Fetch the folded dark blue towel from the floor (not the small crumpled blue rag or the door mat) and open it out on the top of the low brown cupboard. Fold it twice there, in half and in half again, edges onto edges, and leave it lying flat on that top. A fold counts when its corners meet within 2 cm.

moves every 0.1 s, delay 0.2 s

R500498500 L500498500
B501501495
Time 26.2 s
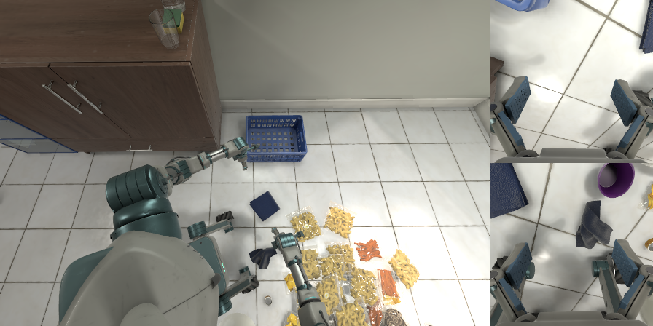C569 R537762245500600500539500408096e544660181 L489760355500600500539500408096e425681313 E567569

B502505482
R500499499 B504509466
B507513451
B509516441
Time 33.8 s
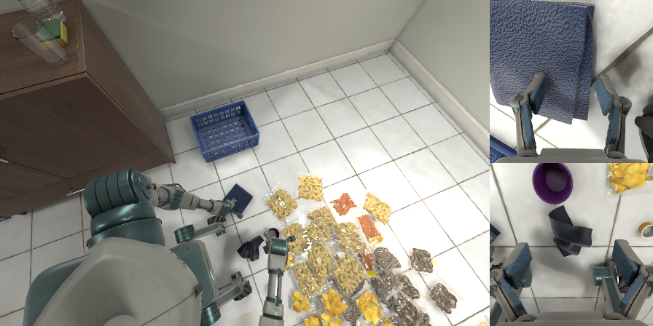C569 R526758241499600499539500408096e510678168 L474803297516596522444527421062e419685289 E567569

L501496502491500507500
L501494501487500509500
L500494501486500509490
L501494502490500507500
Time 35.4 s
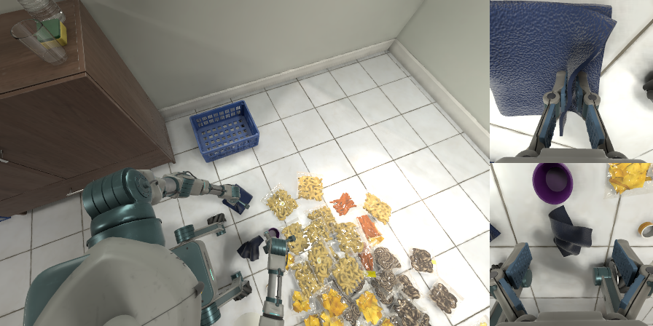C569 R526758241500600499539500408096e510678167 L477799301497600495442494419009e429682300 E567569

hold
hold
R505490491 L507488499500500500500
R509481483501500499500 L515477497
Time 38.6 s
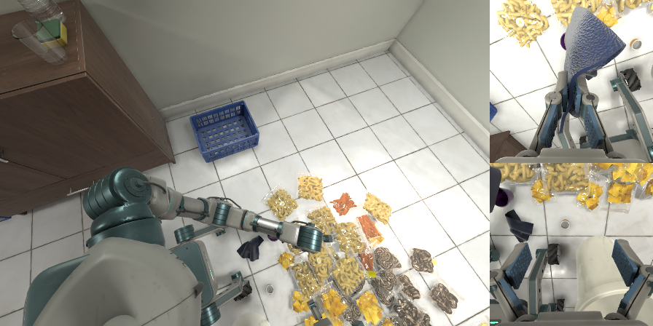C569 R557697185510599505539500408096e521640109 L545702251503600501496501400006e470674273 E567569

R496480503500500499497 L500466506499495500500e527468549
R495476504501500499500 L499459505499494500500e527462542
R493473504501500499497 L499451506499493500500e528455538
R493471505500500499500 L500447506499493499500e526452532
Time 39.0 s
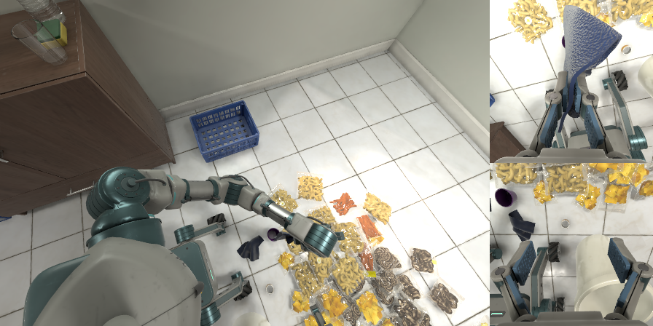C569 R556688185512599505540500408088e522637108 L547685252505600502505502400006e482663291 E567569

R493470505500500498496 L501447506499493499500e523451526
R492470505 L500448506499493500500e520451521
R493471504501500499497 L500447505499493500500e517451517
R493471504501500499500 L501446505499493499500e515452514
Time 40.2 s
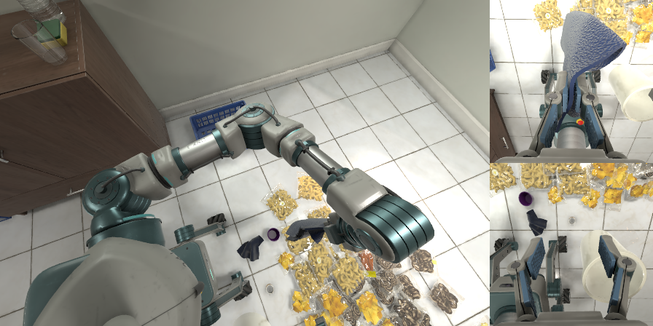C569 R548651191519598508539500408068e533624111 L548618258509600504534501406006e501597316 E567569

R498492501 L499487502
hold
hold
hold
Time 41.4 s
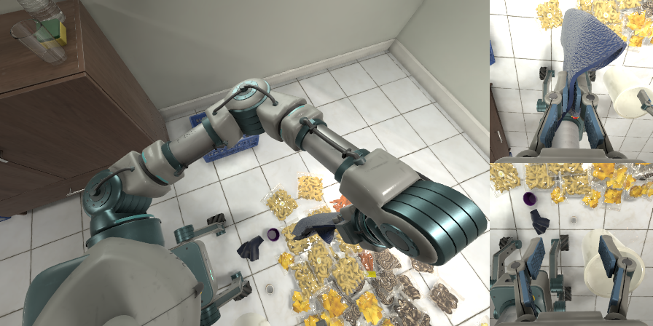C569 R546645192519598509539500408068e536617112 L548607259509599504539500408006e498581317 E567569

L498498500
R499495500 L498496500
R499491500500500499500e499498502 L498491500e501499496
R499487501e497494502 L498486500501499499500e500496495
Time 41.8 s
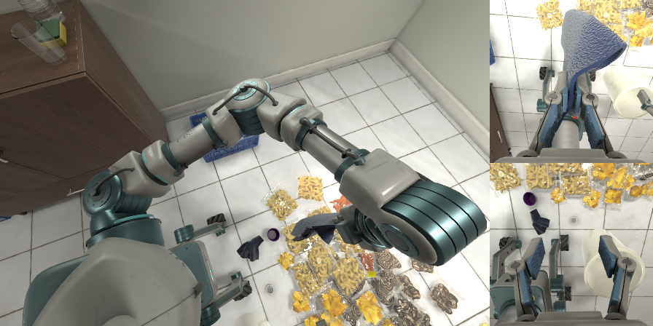C569 R546645192519598509539500408068e536617112 L548607259509599504539500408006e498581317 E567569

R498484500e496490502 L497483500e498492494
R498482500e496487501 L498482500e497489495
R499479500500500499500e496484501 L499480500e496486494
R499475500e496482502 L498475500500500499500e496483493
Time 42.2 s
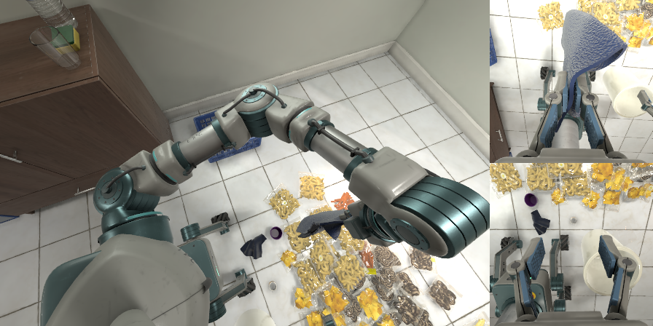C569 R552647195520598509539500408068e541621115 L554608261510599505540501408006e503585318 E567569

R499471501e497481503 L498471500e495481492
R499472501e496480503 L498473501e495480492
R499475500e495479501 L499476501e495480493
R499476500e495480500 L499477501e495480493
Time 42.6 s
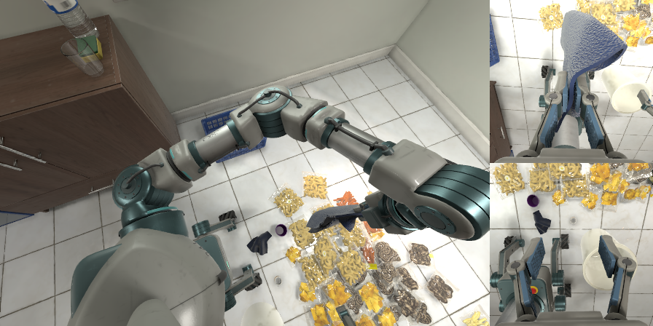C569 R564648200521597509539500408068e551624121 L565610266511599505539500408006e512589319 E567569

R499477501e495480501 L499477500e495480493
R499477501e494480500 L498477500e495480493
R498475500e495479500 L498476500e495479493
R498477500e495480500 L499477501e495480493
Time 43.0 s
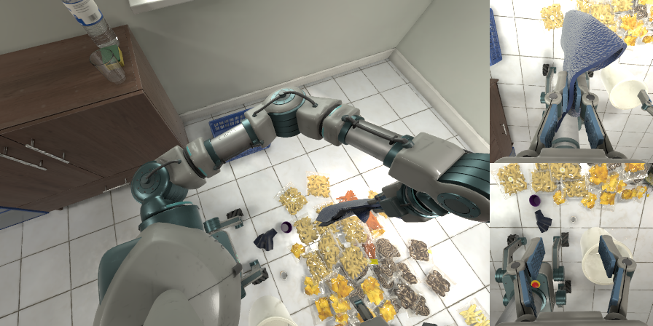C569 R574651204521597509539500408068e558628125 L575612271511599505539500408006e520593322 E567569

R499478501e495480500 L499478501e496481493
R499477501e495479501 L499477500e496480493
R499475500e495479501 L498476500e496479492
R499477500e495479500 L498478501e496479493
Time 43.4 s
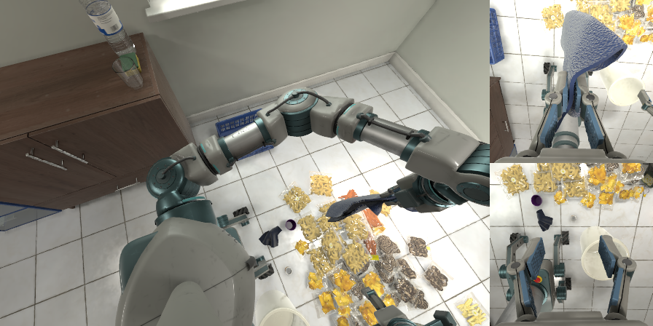C569 R584653208521597509539500408068e566630130 L585615275511599505539500408006e527595323 E567569

R499477501e496479501 L499478501e496480493
R499478501e496480501 L499478501e496480493
R498477500e496480501 L499477501e497480493
R498478500e496481501 L498478500e497481493
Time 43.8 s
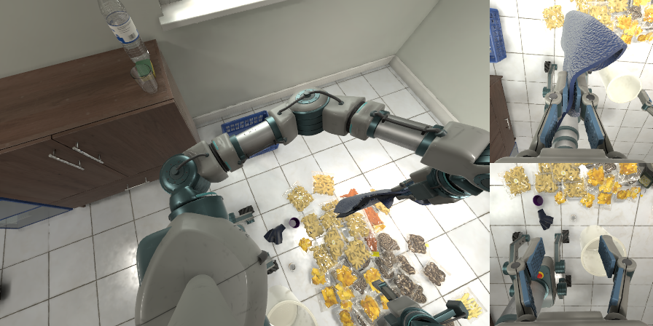C569 R593655212521597509539500408068e574632134 L595616279511599505539500408006e534597325 E567569

R499479501e496481501 L498480500e497482493
R499478501e496480501 L499479501e497480493
R499477501e496480501 L499477501e497479492
R499476500e497479502 L499475501e498479492
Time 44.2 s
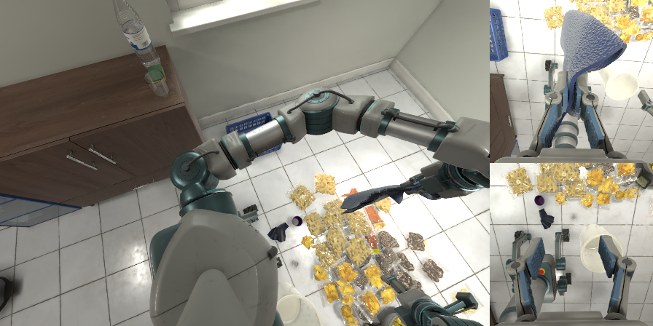C569 R601656216521597509539500408068e580633138 L603618282511599505539500408006e540598326 E567569

R499478500e497480501 L499478501e498481493
R498479501500500501500e497481501 L498480500e498482493
R499477501e497480502 L498478500e499480492
R499476500e497479502 L499476501e499479492
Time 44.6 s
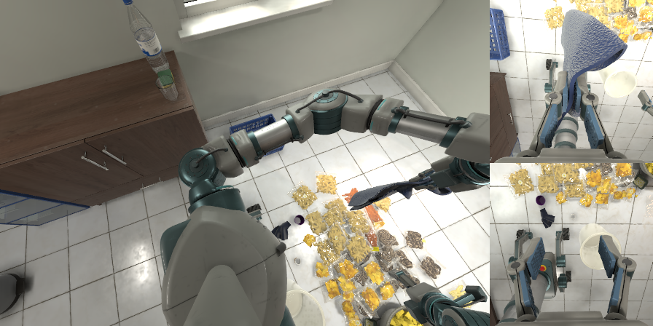C569 R608657219521597509539500408068e585633141 L610618285511599505539500408006e546599327 E567569

R498477500e497480501 L499477501e499480492
R498478501e498480501 L498479501e499481493
R499479501e498482502 L498480501e499482493
R499478500e498482502 L499479501499499501500e500482492
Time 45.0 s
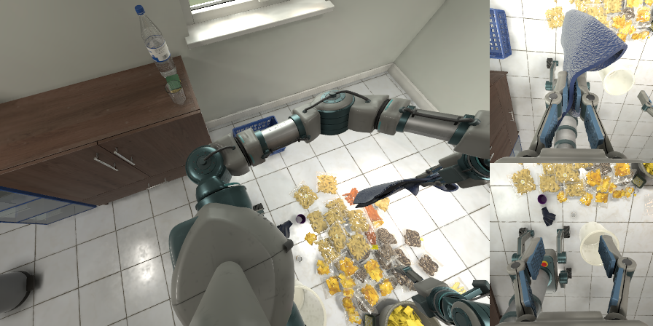C569 R614657221520598509539500408068e589634144 L616619288511599505539500408006e550600327 E567569

R499479500e498482502 L499480501e500482492
R499480501e498483502 L498481500500500500500e500484493
R499481501e498483502 L498482500e500485494
R498484500e497484501 L498484501e500486495
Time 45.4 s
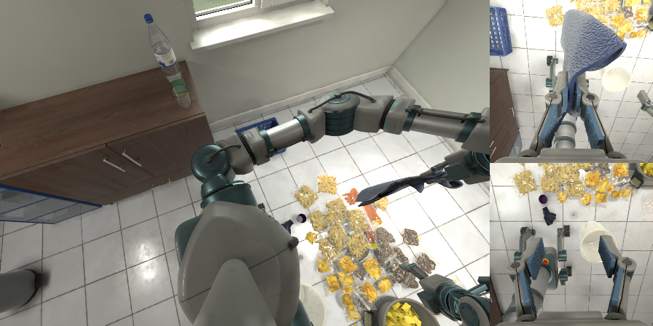C569 R618658223520598509539500408068e592634146 L620620290510599504540500408006e554601327 E567569

R498488500e498489501 L498488501e501490495
R499491501e499494502 L498491501e501494495
Re500499503 L499495501
L499497501
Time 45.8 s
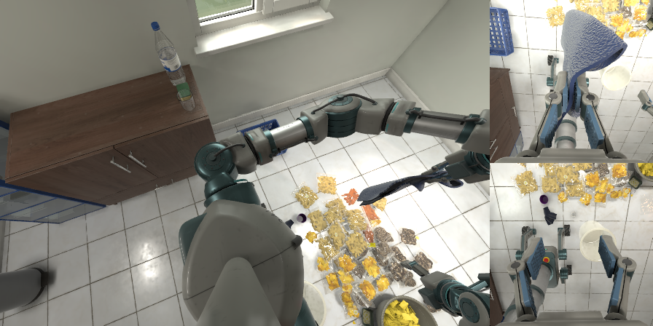C569 R621660224520598509539500408068e594635147 L622622291510599504539500408006e556603327 E567569

R498498500
R498497500500500500500
hold
hold
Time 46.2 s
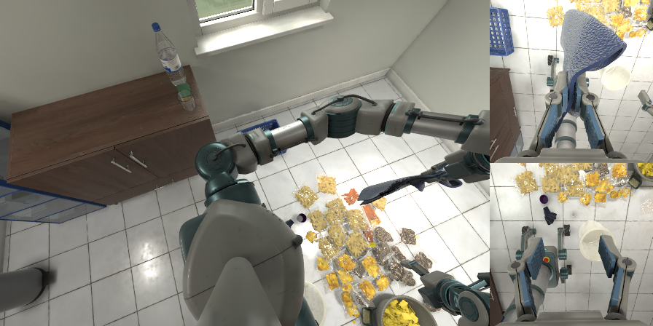C569 R621660224520598509539500408068e594636147 L623622291510599504539500408006e556604327 E567569

hold
hold
hold
B498503504
B493508512
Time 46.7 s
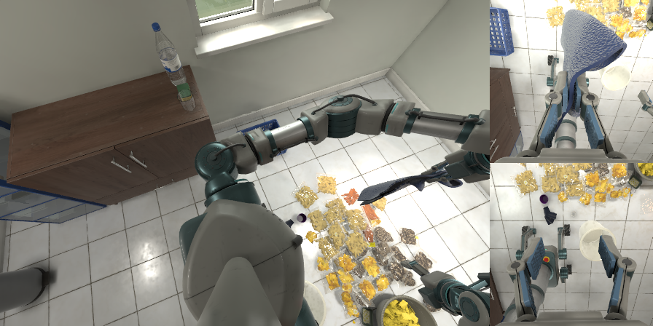C569 R621660224520598509539500408068e594636147 L623622291510599504539500408006e556604327 E567569

B487515522
B482521532
B477527541
B472533549
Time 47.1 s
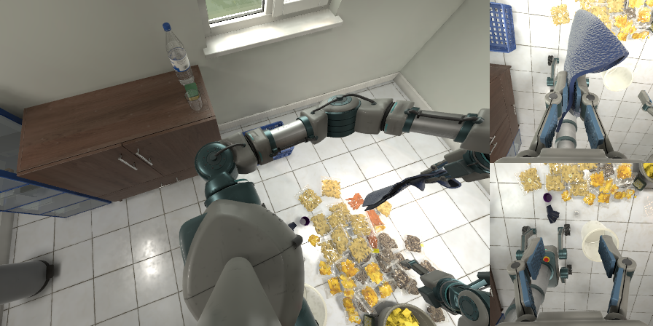C568 R620660226519598509539501408068e592636148 L622622293509599505539501408006e556604329 E567569

R497497503499500500500 B467537556
B463540563
B460543569
B457546573
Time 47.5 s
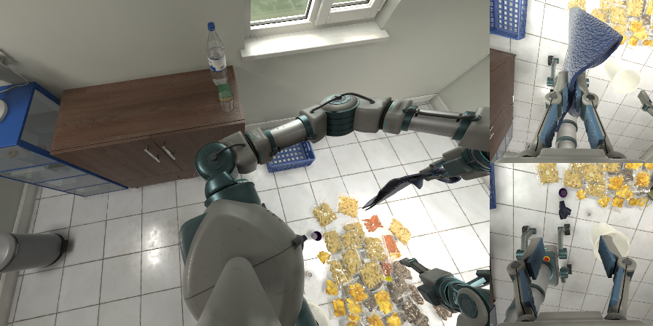C568 R620660226519598508539500408068e594636146 L621622293510599504539500408006e559604327 E567569

B455548576
B453550579
B453551580
B453550580
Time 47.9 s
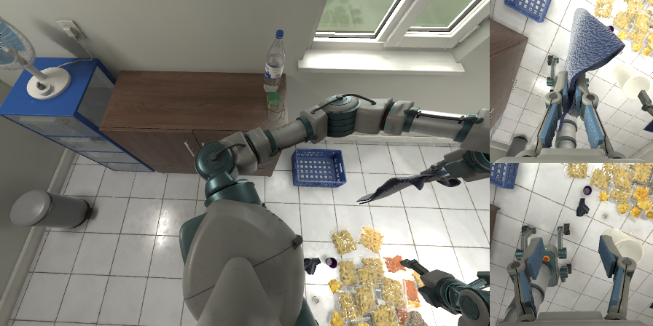C569 R620660225519598508539500408068e594636143 L622622291510599504539500408006e561604324 E567569

B453549579
B455548577
B458546573
B461543567
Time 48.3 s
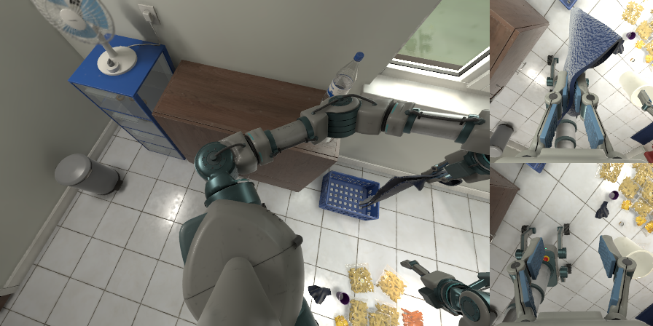C569 R621660223519598508539500408068e594636141 L623622290510599504539500408006e562604322 E567569

B464540561
B468535555
B473530548
B478525539
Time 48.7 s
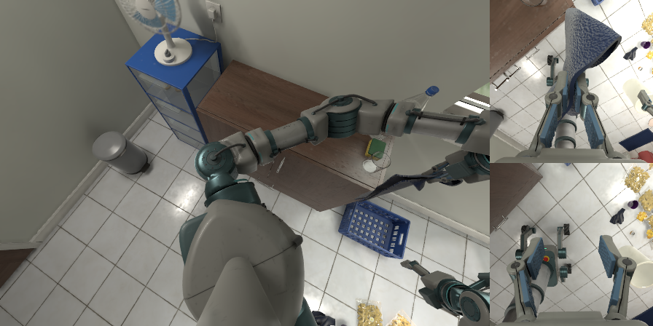C569 R621659223520598508539499408068e595636145 L623622290510599504539500408006e557604325 E567569

B483520530
B488514520
B494507511
B501502507
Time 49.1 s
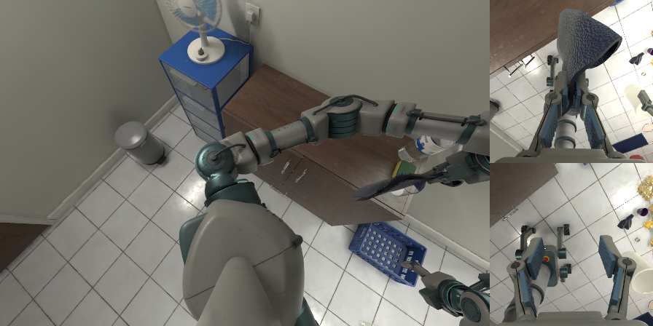C569 R622659223520598508539500408068e595636143 L623622290510599504539500408006e560603323 E567569

B509502513
B517505526
L501500503500499501500 B526508540
B533511552
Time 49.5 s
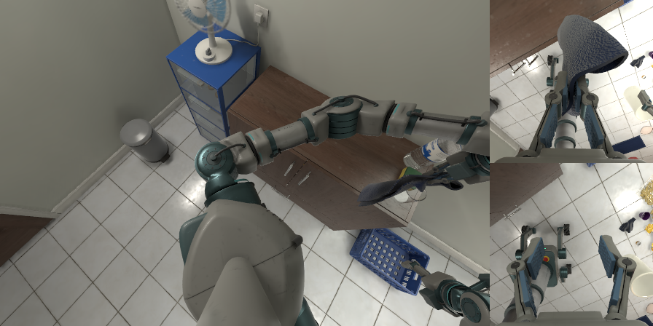C568 R622660224520598509539500408068e593636146 L623622291510599505539501408006e558603326 E567569

B539514561
B542516568
L496498504 B544516572
B545515573
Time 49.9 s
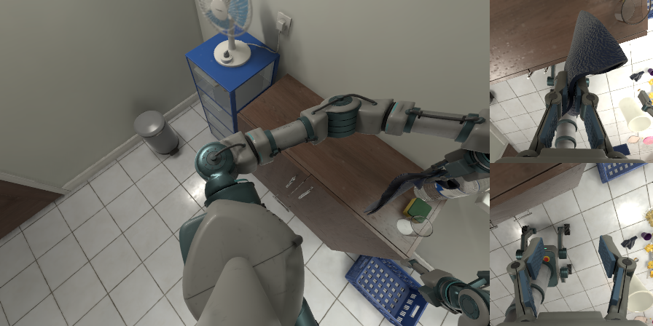C568 R620660226519598509539501408068e589636146 L622622293509599505540501408006e556604326 E567569

B543514570
B539512564
B534511555
B528509545
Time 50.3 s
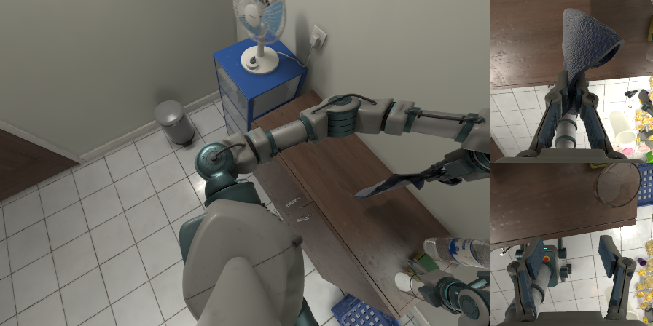C569 R620660225519598508539500408068e589636144 L622622292509600504539500408006e556604324 E567569

B520506532
B511503518
hold
hold
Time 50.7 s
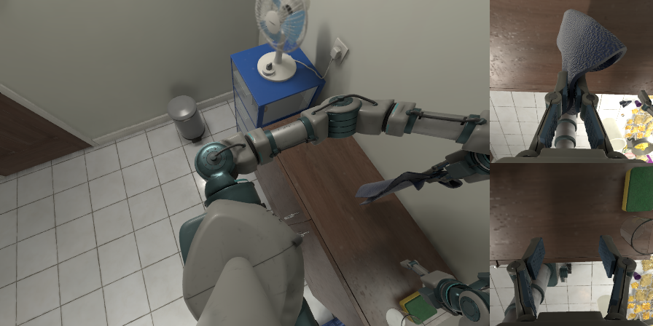C569 R620660223519598508539500408068e592636145 L622622290509600504540500408006e556603324 E567569

hold
hold
hold
hold
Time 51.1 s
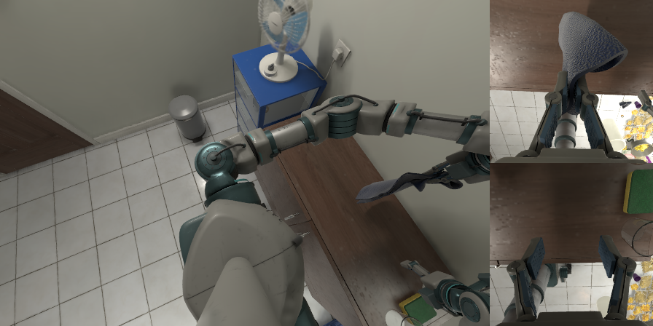C569 R621660224520598509539500408068e594636147 L623622291509599505539501408006e557603327 E567569

hold
hold
hold
hold
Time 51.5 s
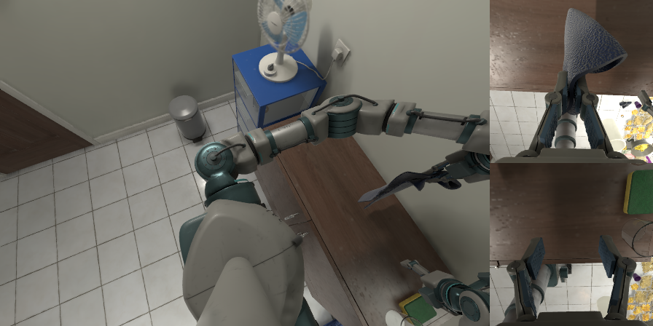C569 R621660224519598508539500408068e594636147 L623622291509599505539501408006e556603327 E567569

E499500
E486497
E461492
E428485
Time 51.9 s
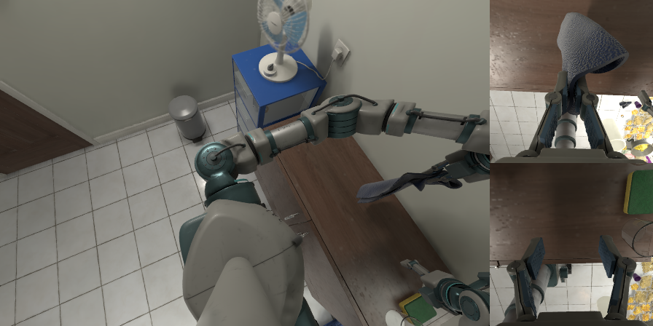C569 R621660225519598509540500408068e594636148 L623622292509599505540501408006e556603327 E567569

E397479
E372474
E358471
E355470
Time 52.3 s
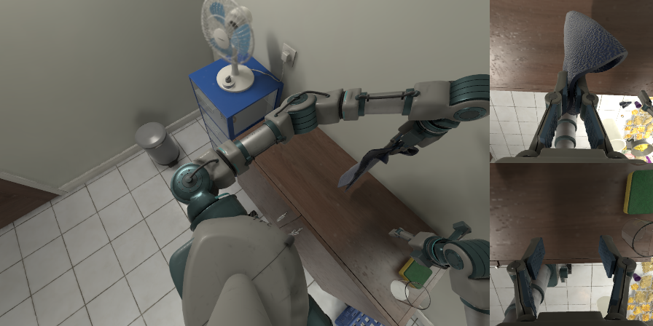C565 R619660263516598514566500425068e618636182 L600623327507599507567501425006e526604340 E548565

E364472
E385476
E416483
E451490
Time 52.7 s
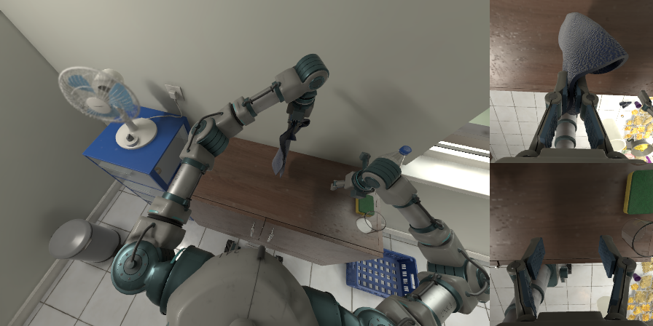C558 R582662328505598521597500477068e628638261 L530624369502599510597501477006e462606337 E513558

hold
hold
hold
hold
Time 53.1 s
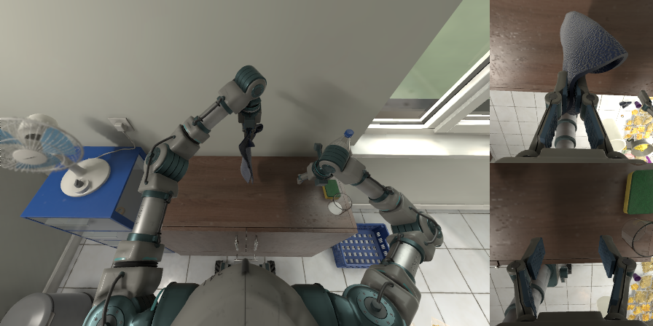C555 R559663345500598521600500500068e619639290 L499625373499599510600501500006e440606326 E500555

hold
hold
hold
hold
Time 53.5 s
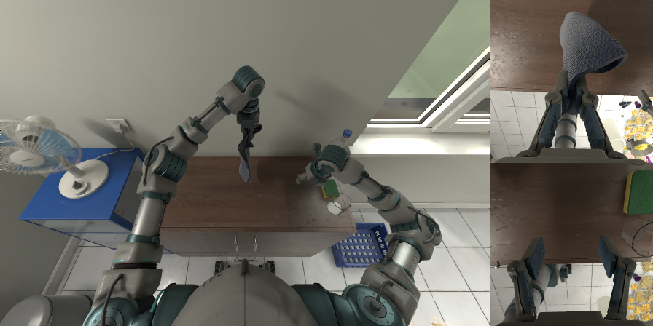C555 R559663345500598521600500500068e619639290 L498625373499599510600501500006e439606326 E500555

hold
hold
hold
hold
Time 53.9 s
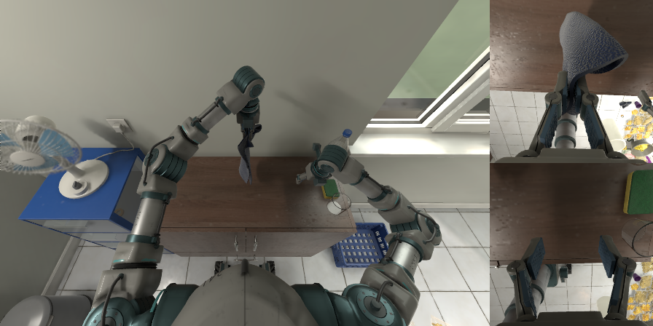C555 R559663345500598521600500500068e619639290 L498625373499599510600501500006e439606326 E500555

hold
hold
hold
hold
hold
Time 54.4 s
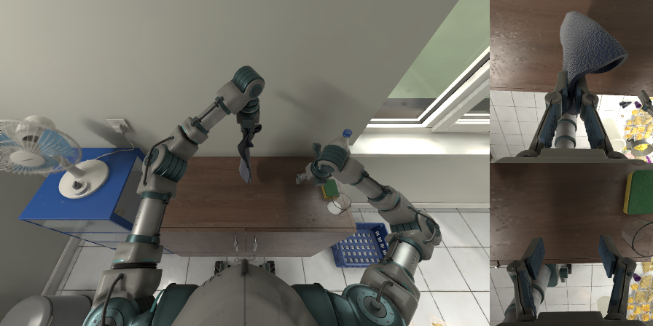C555 R559663345500598521600500500068e619639290 L498625373499599510600501500006e439606326 E500555

hold
hold
R506500491498494499500e508493492 L514502482e503496499
R513502484497488498500e515487484 L529506466e505490500
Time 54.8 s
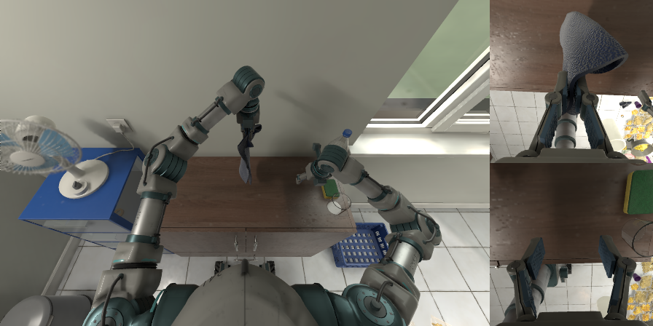C555 R559663345500598521600500500068e619639290 L498625373499599510600501500006e439606326 E500555

R517502481496486498500e517487481 L536508459499500500500e508485498
R517502481496486498500 L536508459e512482497
R516503482496486497500 L535508461498500499500e513478495
R515503483496486497500 L535508461e517479494
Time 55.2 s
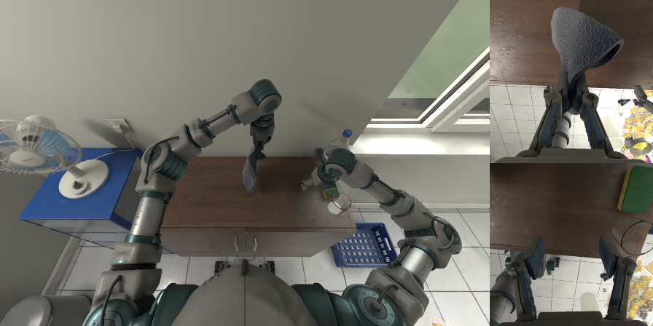C555 R566664338499599516598498520068e626633282 L512629357499600510600501500006e442601325 E500555

R511503485496486498500 L534508461498499499500e524489495
R507502489497486498500 L530510463e523500497
R501501493498485498500 L511521477499500499500e507512502
R496501497499485499500 L488532492e487518506
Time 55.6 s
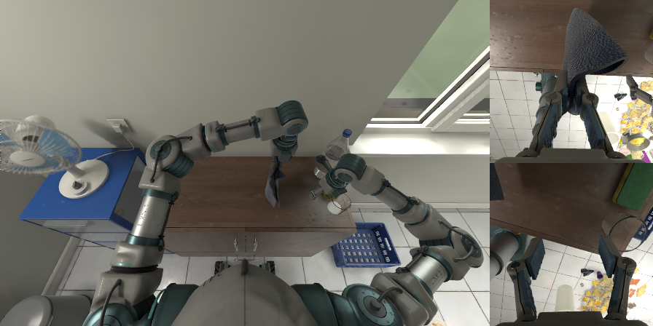C555 R571666332499599511592496538068e629631277 L526633343499600508600501500006e447595323 E500555

R494501499499486499500 L473536500
R494501499498486499500 L468535500
R494500498499485499500 L468533499
R495501497499485499500 L469533498
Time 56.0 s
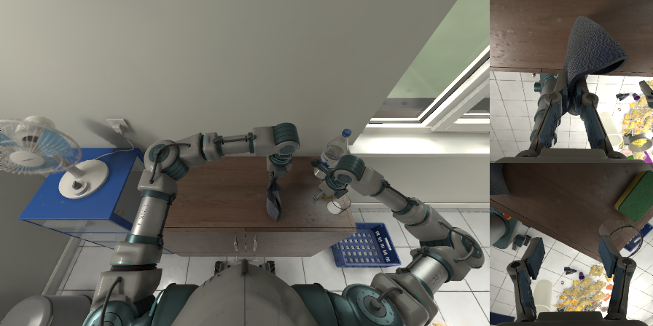C555 R570667331499600509582496558068e629631276 L520647339500600507600500500006e442601325 E500555

R496501497499486499500 L467535498499500500500
R496501498499486499500 L464538499498500500500
R496501498499485499500 L463539499498499501500
R496501498499485499500 L463537499498499501500
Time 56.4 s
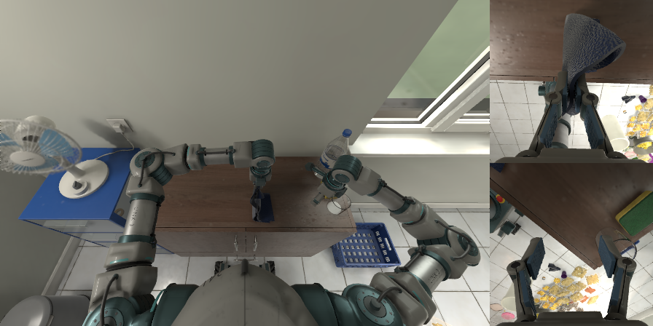C555 R568668331498600506564496576068e628632278 L505665339501600506600500499006e424614326 E500555

R496501498499486499500 L467533499498500500500
R496501498499486499500 L471530499498500500500
R496501498499485499500 L473528499498499500500
R496501497499485499500 L473527499
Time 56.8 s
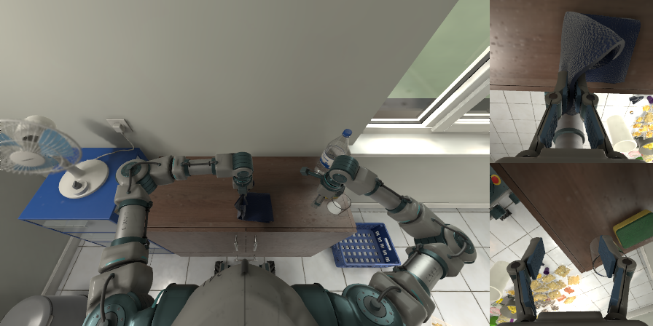C555 R567670330498600504546497589068e628633279 L491681339500600503600500500006e412623322 E500555

R496501497499485499500 L473528499499500500500
R495501498499485499500 L472529498498500500500
R495501498499486499500 L468532499
R496501498499486499500 L464533499
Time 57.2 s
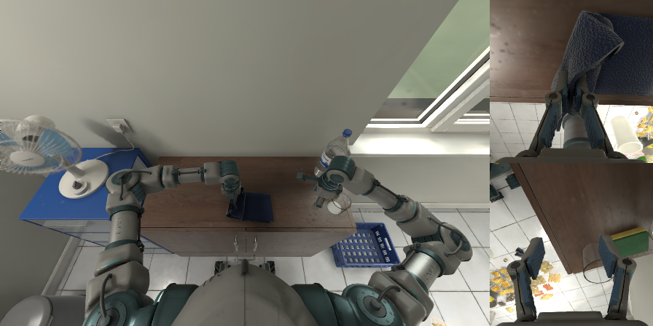C555 R566671330499600502527498596068e627634280 L481692339500600501600500499006e404628319 E500555

R496501498499485499500 L470526499
R496501498499486499500 L480517498
R497500498499492499500 L490507499
R499499499500498500500
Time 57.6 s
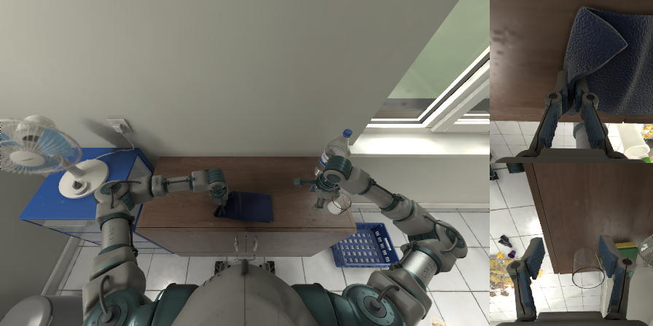C555 R565672329500600500505500600068e627635281 L468705339500600500600500500006e395634313 E500555

hold
hold
hold
R494501498 L499499499500500500510
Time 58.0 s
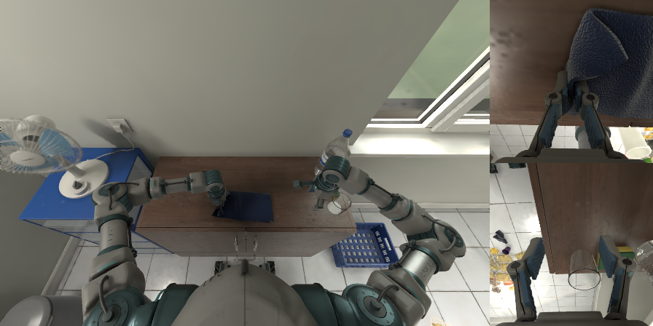C555 R564672329500600500500500600068e626635282 L467706339500600500600500500006e393635312 E500555

R489503498 L498499499500500500532
R487504498 L494499499
R488504498 L489500499500500500540
R488503498 L487500499500500500528
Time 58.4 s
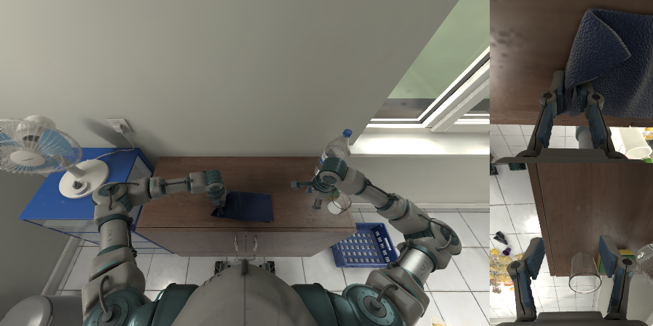C555 R561674329500600500500500600068e624637284 L466706339500600500600500500032e392635311 E500555

R487503498 L486498499
R488504498 L485495500
R488504498 L486490500
R488503498 L493477499e494486499
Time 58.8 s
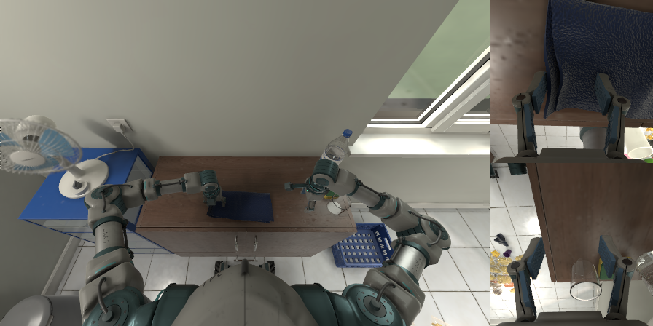C555 R556676328500600500500500600068e622639287 L460706339500600500600500500060e388634308 E500555

R488503498 L499468498500501500500
R488504498 L502475497500508500500
R488504498 L501489495500515500500
R488504499e493501508 L500496494500518500500
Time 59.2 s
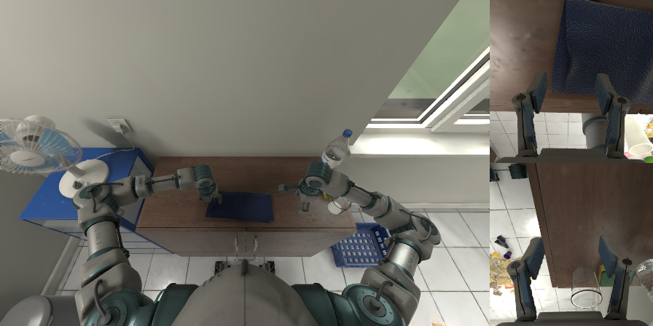C555 R551679328500600500500500600068e619641290 L459696339500600500600500494060e386628308 E500555

R488504499e494498508 L500497494500519500503
R488503498e493501508 L500497493500519500500
R488503498 L499497493500518500500
R489504498 L499497494500518500500
